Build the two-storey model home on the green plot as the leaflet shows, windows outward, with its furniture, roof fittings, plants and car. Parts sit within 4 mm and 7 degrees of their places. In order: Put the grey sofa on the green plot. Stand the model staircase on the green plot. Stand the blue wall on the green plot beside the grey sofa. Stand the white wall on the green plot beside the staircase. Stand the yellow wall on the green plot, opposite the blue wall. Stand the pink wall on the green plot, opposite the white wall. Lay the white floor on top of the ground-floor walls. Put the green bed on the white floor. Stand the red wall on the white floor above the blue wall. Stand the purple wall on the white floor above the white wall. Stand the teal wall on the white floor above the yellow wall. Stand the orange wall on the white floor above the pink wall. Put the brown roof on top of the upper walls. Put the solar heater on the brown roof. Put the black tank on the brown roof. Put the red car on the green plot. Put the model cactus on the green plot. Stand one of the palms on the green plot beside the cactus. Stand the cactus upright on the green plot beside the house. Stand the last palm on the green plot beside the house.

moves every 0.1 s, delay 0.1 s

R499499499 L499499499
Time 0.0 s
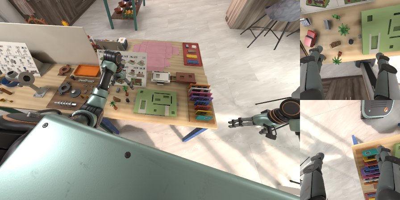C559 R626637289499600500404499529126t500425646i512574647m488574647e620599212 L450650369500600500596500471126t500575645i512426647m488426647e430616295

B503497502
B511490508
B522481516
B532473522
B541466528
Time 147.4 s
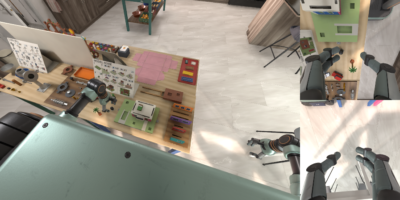C559 R668691271502600506529494595034t500470646i512521647m488521647e615605214 L429671337500600500466500406050t500534645i512467647m488467647e395611265

Rt500509497i500492498m500492498
R499498499t500502500i500499500m500499500
R498498499t500510497i500494498m500494498
Rt500500501i500503501m500504501
Rt500501501i500503501
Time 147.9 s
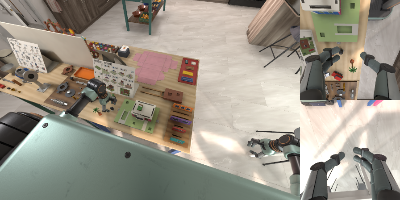C559 R667691271502600506529494595019t500479645i512516646m488516646e615605214 L429671337500600500466500406050t500534645i512467647m488467647e395611265

Rt500498502
hold
B500502500
B500508500
B500516500
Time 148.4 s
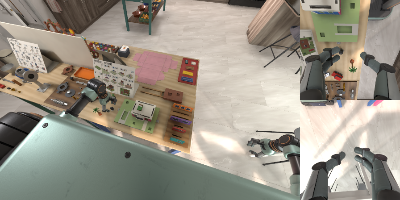C559 R667691271502600506529494595021t500480646i512518647m488519647e615605214 L429671338500600500466500406050t500534645i512467647m488467647e395611265

B500526500
B500534500
B501541499
B501549499
B500555499
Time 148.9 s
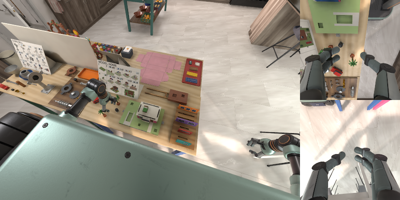C559 R667691271502600506529494595021t500480646i512518647m488519647e614605214 L429671338500600500466500406050t500534645i512467647m488467647e394611266

B500560500
B501564500
L497500500 B501566499
B500570499
B500570500
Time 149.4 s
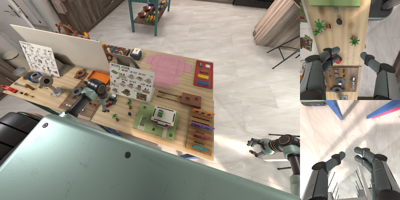C559 R667691271502600506529494595021t500480646i512518647m488519647e615605214 L429671338500600500466500406050t500534645i512467647m488467647e395611265

B501570500
B501568499
B501568499
B500562499
B500558500
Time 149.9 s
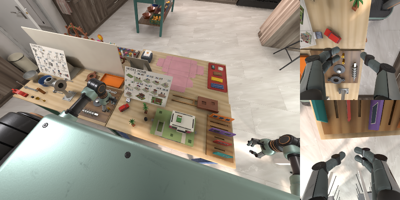C559 R668691271502600506529494595021t500480646i512518647m488519647e616605214 L429671338500600500466500406050t500534645i512467647m488467647e396611265

B500552500
B501546499
B501539499
B500531500
B500524500
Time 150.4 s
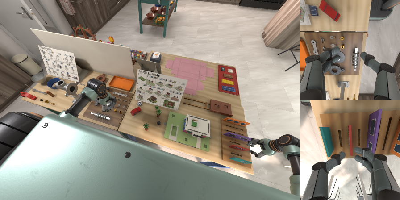C559 R668690271502600506529494595021t500480646i512518647m488519647e617605214 L430672338500600500466500406050t500534645i512467647m488467647e397611265

B500515500
B500506500
hold
hold
hold
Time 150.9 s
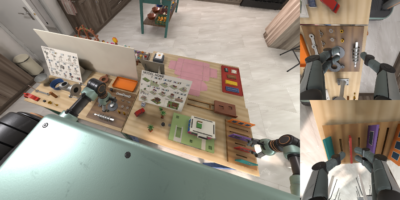C559 R668691271502600506529494595021t500480646i512518647m488519647e616605214 L430671338500600500466500406050t500534645i512467647m488467647e396611265

hold
hold
R498503502
R499508503
R501507502
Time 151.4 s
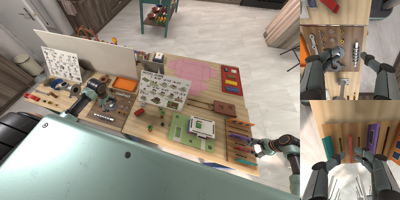C559 R668692271502600506529494595021t500480646i512518647m488519647e615605215 L429671338500600500466500406050t500534645i512467647m488467647e395611265

hold
hold
R499499499
hold
hold
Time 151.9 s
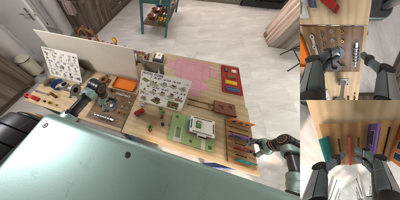C559 R668694272502600506529494595021t500480646i512518647m488519647e614606217 L429671338500600500466500406050t500534645i512467647m488467647e395611265

R500499500
hold
hold
hold
R499507499500499500500
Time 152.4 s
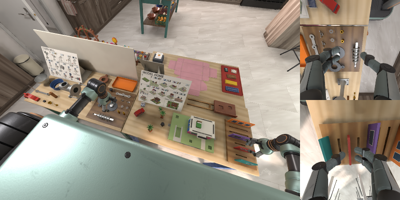C559 R668694272502600506529494595021t500480646i512518647m488519647e614606217 L429671338500600500466500406050t500534645i512467647m488467647e395611265

R499515500
R500519500
R501518500
R500516499
R499512499
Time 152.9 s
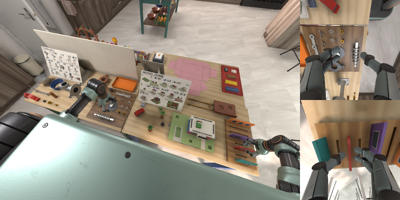C559 R668702272501600506529494596021t500480646i512518647m488519647e613608224 L429671338500600500466500406050t500534645i512467647m488467647e395611265

R499507499
R500503499
hold
R499500499
R499500499
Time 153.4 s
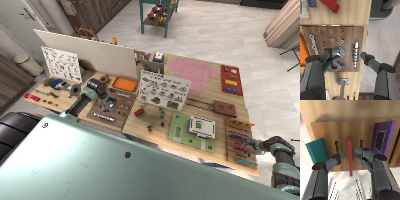C559 R668706272501600506528494596021t500480646i512518647m488519647e612608228 L429671338500600500466500406050t500534645i512467647m488467647e395611265

hold
hold
Rt500504500i500496500m500496500
Rt500505500i500495500m500495500
Rt500505500i500495500
Rt500505500i500495500m500495500
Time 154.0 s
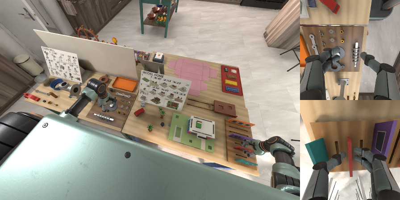C559 R668706272502600506528494596017t500482646i512516647m488517647e612608228 L429671338500600500466500406050t500534645i512467647m488467647e395611265

Rt500505500i500495500m500495500
Rt500505500i500495500m500495500
Rt500505500i500494500m500495500
Rt500501500i500499500m500495500
Rt500505498i500496498m500497499
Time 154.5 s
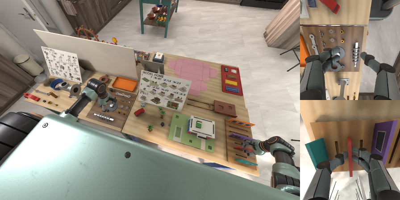C559 R668706272502600506528494596005t500488646i512511647m488511647e612608228 L429671338500600500466500406050t500534645i512467647m488467647e395611265

Rt500511494i500491495m500493496
Rt500517491i500487494m500489494
Rt500518491i500487494m500488494
hold
Rt500516492
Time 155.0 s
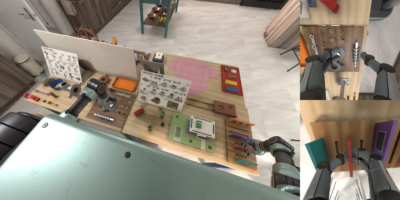C559 R668706272502600506528494596002t500490645i512509646m488510646e612608228 L429671338500600500466500406050t500534645i512467647m488467647e395611265

R499495500m500487494
R497487501501501499500
R491479503501504499500
R476476509501512500500
R462476517501519501500
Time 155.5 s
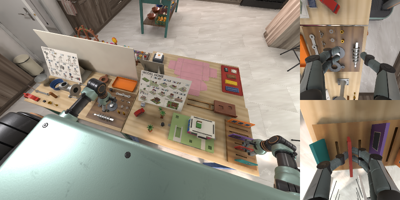C559 R666701273503600507531493595002t500490645i512509646m488510646e612608222 L429671337500600500466500406050t500534645i512467647m488467647e395611265

R453475524501523501500
R448472529501526500500
R445470531502528500500
R444471530502529501500
R444472528502528501500
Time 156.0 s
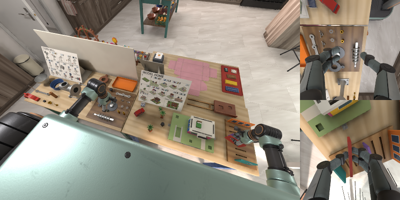C559 R641687286506600507568491573002t500490645i512509646m488510646e605613212 L429671338500600500466500406050t500534645i512467647m488467647e395611265

R445471527502528501500
R446472527502528501500
R447474527503528501500
R446474527503529501500
R446475526502529501500
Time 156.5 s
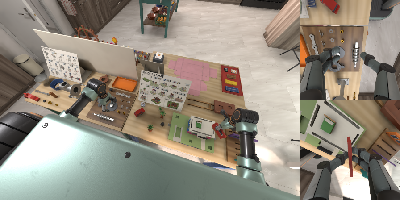C559 R612673301508599508595490528002t500490645i512509646m488510646e586624221 L429671338500600500466500406050t500534645i512467647m488467647e395611265

R447480526502528500500
R447488527503528500500
R458505523503522500500
R473526515502514500500
R488533506501507501500
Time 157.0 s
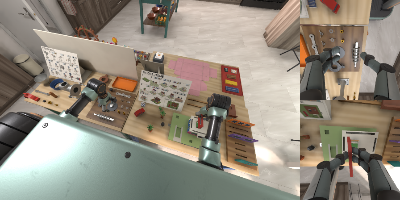C559 R584666316512599508597490477002t500490645i512509646m488510646e555627238 L429671337500600500466500406050t500534645i512467647m488467647e396611265

R498527500
R502517498
R501508498501500500500
hold
hold
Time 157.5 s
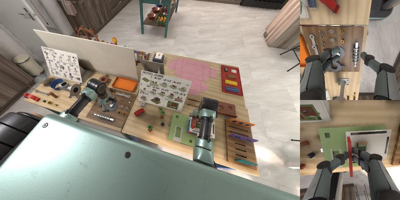C559 R580678318512599508595491471002t500490645i512509646m488510646e552627238 L429671338500600500466500406050t500534645i512467647m488467647e395611265

hold
R500500499
hold
hold
hold
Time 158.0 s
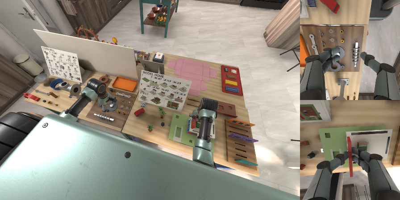C559 R580678318512599508595491471002t500490645i512509646m488510646e552627237 L429671338500600500466500406050t500534645i512467647m488467647e396611265

hold
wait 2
R502500498
hold
R501499498
hold
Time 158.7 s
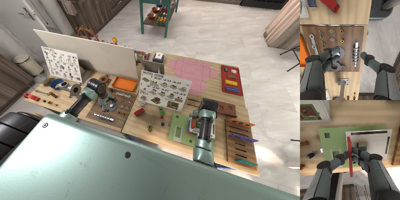C559 R581678318512599508595491471002t500490645i512509646m488510646e552627237 L429671338500600500466500406050t500534645i512467647m488467647e395611265

hold
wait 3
R502501500
R504503501500501501500
R503502501
R502500500500500500500
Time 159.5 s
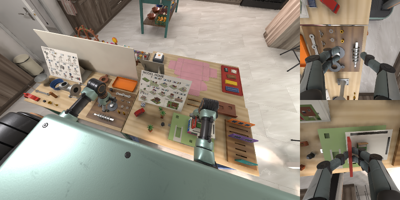C559 R581679318511599508595492470002t500490645i512509646m488510646e553627238 L429671338500600500466500406050t500534645i512467647m488467647e396611265

hold
hold
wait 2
R499501499
R499502499
R500504499
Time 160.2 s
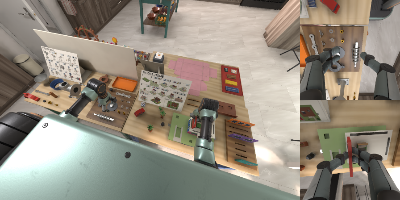C559 R581680318511599508595492470002t500490645i512509646m488510646e553627238 L429671338500600500466500406050t500534645i512467647m488467647e395611265

R501504499
R501503499
R500502497
R499501496499499500500
R500502499496499501500
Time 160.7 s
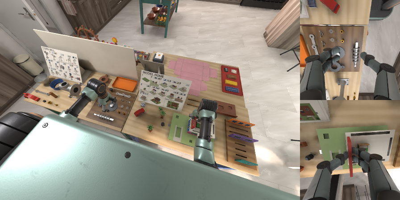C559 R581682318511599508595492470002t500490645i512509646m488510646e553627237 L429671337500600500466500406050t500534645i512467647m488467647e395611265

R501503502494500502500
R502503503494501502500
R502503503496500502500
R502502503497500501500
R501501502498500501500
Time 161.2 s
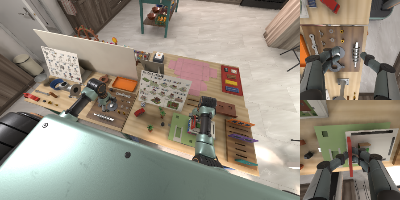C559 R581684319508600499595492471002t500490645i512509646m488510646e556625243 L429671337500600500466500406050t500534645i512467647m488467647e395611265

hold
R501500500500500500500
R501500499
hold
hold
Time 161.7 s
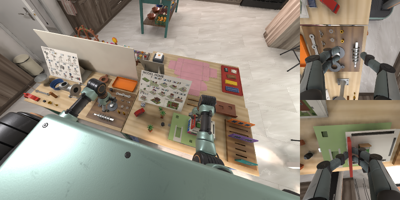C559 R581685320508600497595492471002t500490645i512509646m488509646e557625245 L429671337500600500466500406050t500534645i512467647m488467647e395611265

Rt500510496i500492497m500492497
Rt500502500i500499500m500499500
R500500499t500499500i500501500m500501500
Rt500498500i500503500m500503500
R500500499t500497499i500503499m500503499
Rt500494500i500507500m500506500
